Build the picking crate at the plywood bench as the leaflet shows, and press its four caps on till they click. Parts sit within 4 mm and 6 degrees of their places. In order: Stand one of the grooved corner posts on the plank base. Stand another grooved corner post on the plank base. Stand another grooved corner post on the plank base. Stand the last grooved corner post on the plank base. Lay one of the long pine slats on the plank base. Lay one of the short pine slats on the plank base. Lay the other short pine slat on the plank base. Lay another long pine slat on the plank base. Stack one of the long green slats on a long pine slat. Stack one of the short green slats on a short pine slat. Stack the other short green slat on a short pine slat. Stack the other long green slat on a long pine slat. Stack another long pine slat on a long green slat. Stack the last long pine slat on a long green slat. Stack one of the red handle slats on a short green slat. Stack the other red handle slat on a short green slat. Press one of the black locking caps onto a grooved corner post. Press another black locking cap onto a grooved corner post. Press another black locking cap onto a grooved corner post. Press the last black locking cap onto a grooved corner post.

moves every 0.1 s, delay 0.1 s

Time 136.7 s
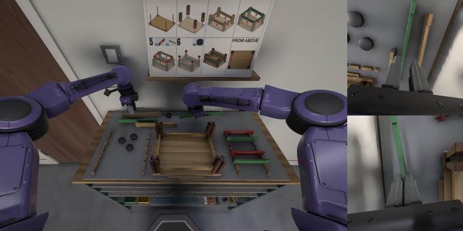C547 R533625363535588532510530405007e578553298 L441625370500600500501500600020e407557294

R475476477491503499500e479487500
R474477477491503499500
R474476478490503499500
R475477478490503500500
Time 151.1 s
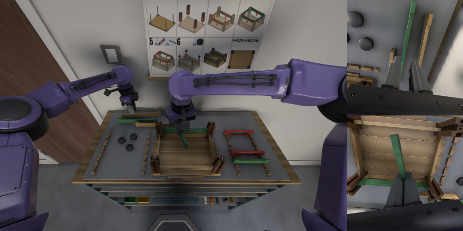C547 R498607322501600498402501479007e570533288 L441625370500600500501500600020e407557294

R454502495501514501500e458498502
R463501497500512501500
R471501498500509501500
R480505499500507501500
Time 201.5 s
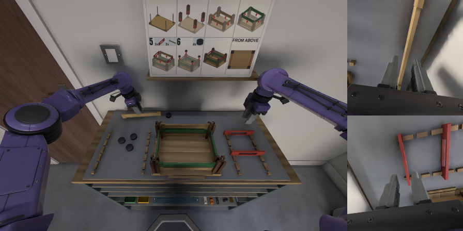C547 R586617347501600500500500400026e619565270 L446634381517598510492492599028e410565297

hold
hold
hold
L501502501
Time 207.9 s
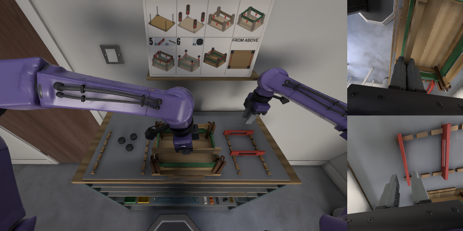C547 R586617347501600500500500400026e619565270 L510606299518598500502500600007e422527281

L506518497
L502515499
L500511499
L500509500
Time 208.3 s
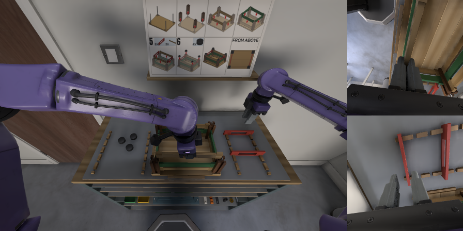C547 R586617347501600500500500400026e619565270 L511611298518598500502500600007e424528282

hold
L500503500
hold
hold
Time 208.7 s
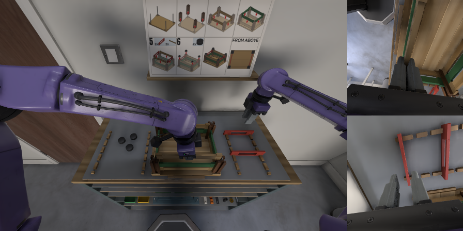C547 R586617347501600500500500400026e619565270 L511613298518598500502500600007e425528282

hold
L499500500
L498502500
L498503500
L499504499
L500505499
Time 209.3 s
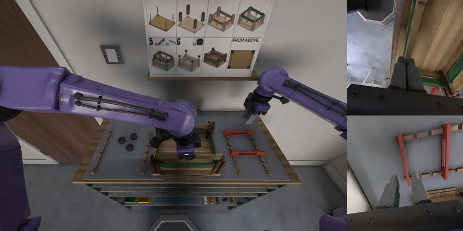C547 R586617347501600500500500400026e619565270 L511613299518598500502500600007e425528283

L500506499
L500507500
L500507500
hold
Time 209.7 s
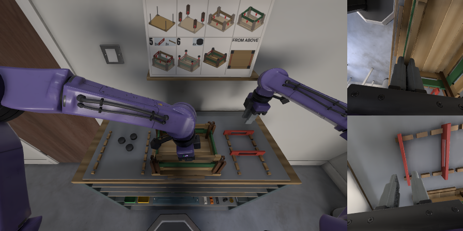C547 R586617347501600500500500400026e619565270 L511616298518598500502500600007e425529283

hold
hold
hold
L499502500e498504503
L499505500
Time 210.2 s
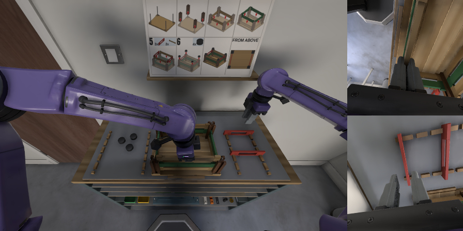C547 R586617347501600500500500400026e619565270 L511617298518598500502500600007e425529284

L499510500
L499514500
L500515500
L500513500
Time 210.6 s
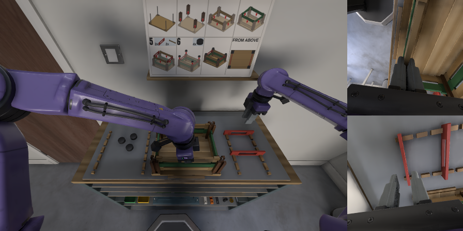C547 R586617347501600500500500400026e619565270 L511620298518598499502500600007e426531285

L500509500
L500507500
hold
hold
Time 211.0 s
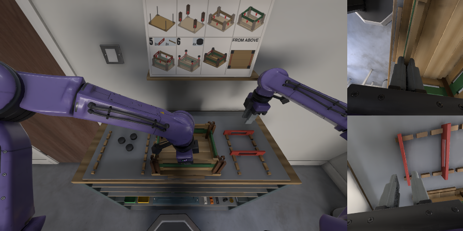C547 R586617347501600500500500400026e619565270 L511623299518598500502500600007e427531286

hold
L500501500500500499517
hold
hold
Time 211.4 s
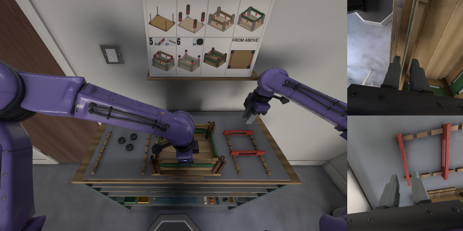C547 R586617347501600500500500400026e619565270 L511623298518598500502500600024e427532286

hold
L500498499
L500495499
L500488500
L500480500
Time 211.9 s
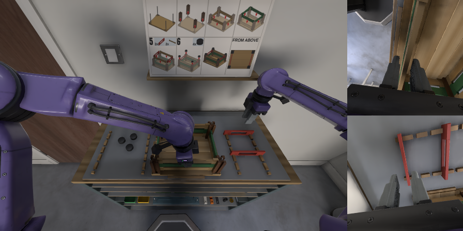C547 R586617347501600500500500400026e619565270 L511622298519598500502500600024e426531285

L499473501
L497469501
L492471502500500501505
L485477504e483497493
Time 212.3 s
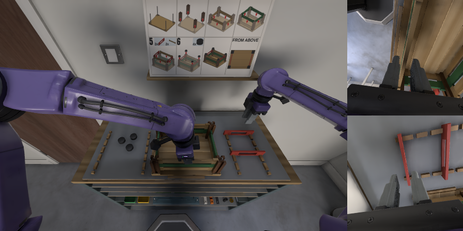C547 R586617347501600500500500400026e619565270 L510614299519598500502500600025e423528282

L476484507500500502500e478500494
L466491510500500503500
L456495514500500503504
L449496517500500503500
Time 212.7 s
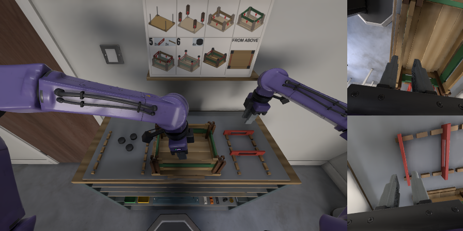C547 R586618347501600500500500400026e619565270 L502608301517599500502500600033e414528279

L443497519500500504503e458510487
L440498520500500505500
L439501522500500505504
L439504524500500505500
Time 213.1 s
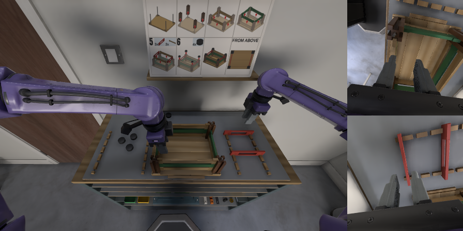C547 R586618347501600500500500400026e619565270 L483607308513599500502500600040e400532275

L439508526500500505504
L440512527500500505500e470520490
L442516530500500505503
L444520532500500505500
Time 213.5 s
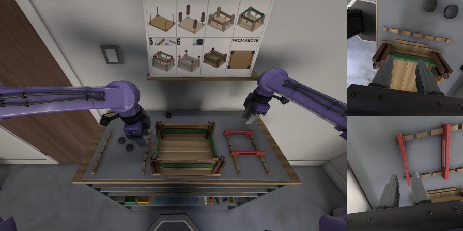C547 R586618347501600500500500400026e619565270 L461611317508600500502500600047e389538271

L445523533500500505503
L446525534500500505500
L450527532500499504500e488521502
L454528529500500504500
